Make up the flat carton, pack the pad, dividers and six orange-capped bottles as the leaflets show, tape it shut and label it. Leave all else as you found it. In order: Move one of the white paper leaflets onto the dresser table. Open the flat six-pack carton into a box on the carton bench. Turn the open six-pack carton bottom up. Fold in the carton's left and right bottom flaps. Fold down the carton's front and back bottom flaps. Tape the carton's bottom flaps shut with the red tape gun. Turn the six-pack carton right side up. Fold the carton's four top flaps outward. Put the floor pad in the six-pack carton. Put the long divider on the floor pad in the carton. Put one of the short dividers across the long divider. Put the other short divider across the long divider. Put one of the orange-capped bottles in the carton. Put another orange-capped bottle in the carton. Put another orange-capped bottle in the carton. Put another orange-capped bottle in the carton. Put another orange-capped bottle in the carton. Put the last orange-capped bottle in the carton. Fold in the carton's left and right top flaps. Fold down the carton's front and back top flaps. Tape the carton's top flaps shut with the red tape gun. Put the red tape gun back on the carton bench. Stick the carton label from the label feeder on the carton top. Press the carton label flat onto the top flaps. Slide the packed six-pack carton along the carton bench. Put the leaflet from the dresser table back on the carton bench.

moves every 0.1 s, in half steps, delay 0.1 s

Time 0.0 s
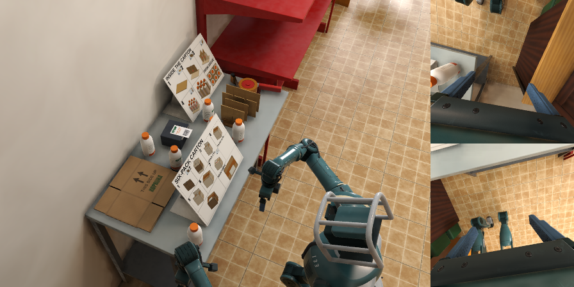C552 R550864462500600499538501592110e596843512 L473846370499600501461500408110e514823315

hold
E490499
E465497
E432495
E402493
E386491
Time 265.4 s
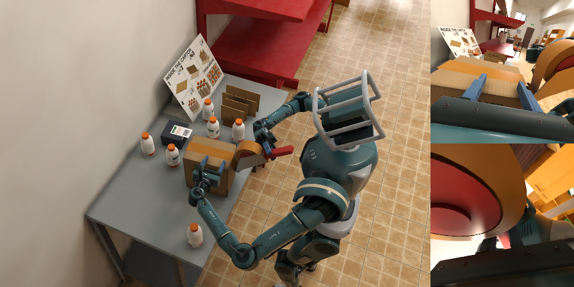C552 R551812481512467406556580479023e601837581 L496836493533516593594500466066e522827382

R503476504504494509500 L500520498
R496474503501498508500
R494476501501500508500
R494484501
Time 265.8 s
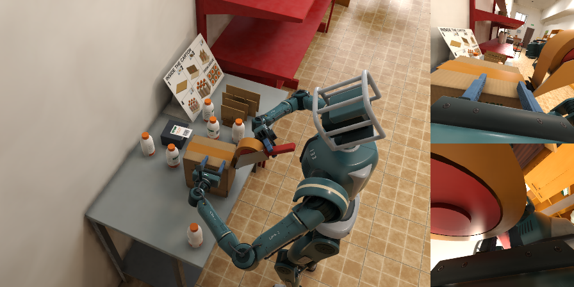C552 R552807482517470406551584482023e597834582 L496836493533515593594501466066e522827382

R494490503501500504500
R493496503
R492498501
R492500501
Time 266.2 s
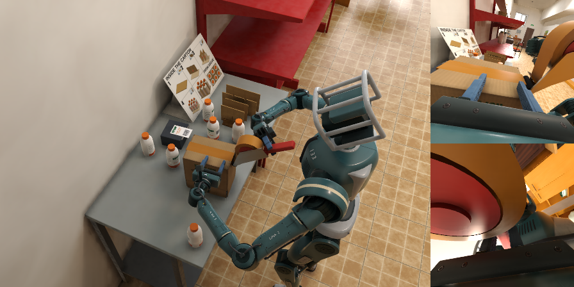C552 R551805482518471406550585483023e597834582 L496836493533515593594500466066e522827382

R494500501
R494500501
R494500501 L500522500
hold
hold
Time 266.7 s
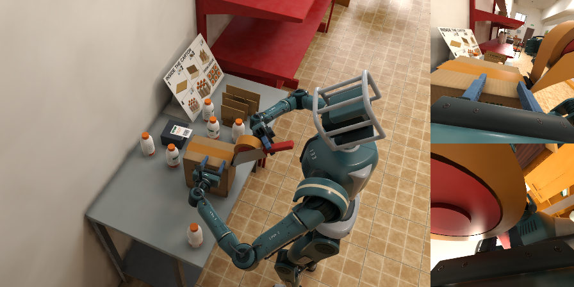C552 R550805482517470406551584483023e596834582 L496836493533515593594500466066e522827382

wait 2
R494500503
hold
R493502503
hold
R493506503
R494510503
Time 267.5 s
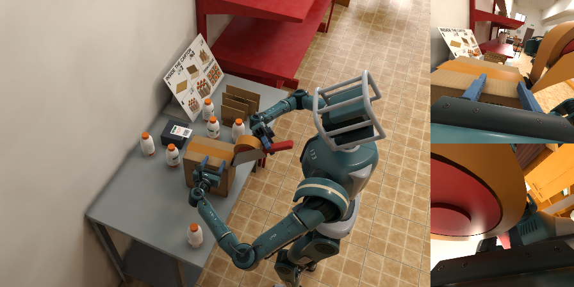C552 R550805483517470406552584482023e596834582 L496836493533515593594500466066e522827382

R494512501
R494512501
R494512503
R494512503
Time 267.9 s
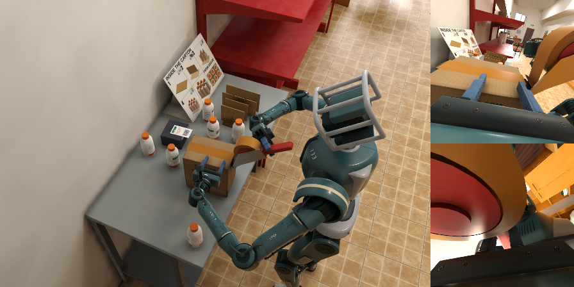C552 R550807483517470406552584482023e597835581 L496836493533515593594500466066e522827382

R494510503
hold
hold
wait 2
R494506501
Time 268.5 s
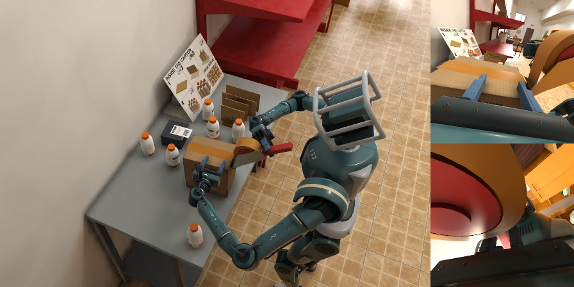C552 R550808483517470406552584482023e597836581 L496836493533515593594500466066e522827382

R494510501
R496514501
R496516501
R496516501
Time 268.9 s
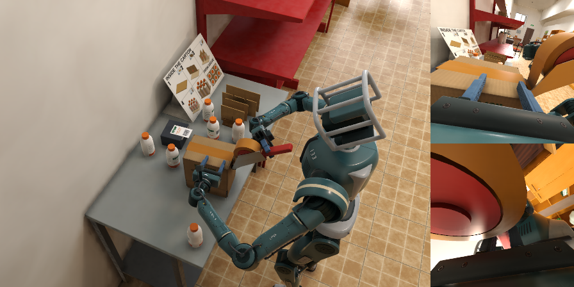C552 R550811482517470406551584482023e598837581 L496836493533515593594500466066e522827382

R494516501
R494514503
R494510503
hold
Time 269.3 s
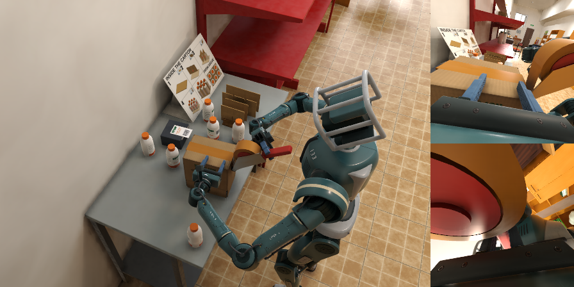C552 R550813483517470406552584482023e598838580 L496836493533515593594500466066e522827382

hold
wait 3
R487492505500500498500e494490503
R477480508496500491500
R471476510496500489500
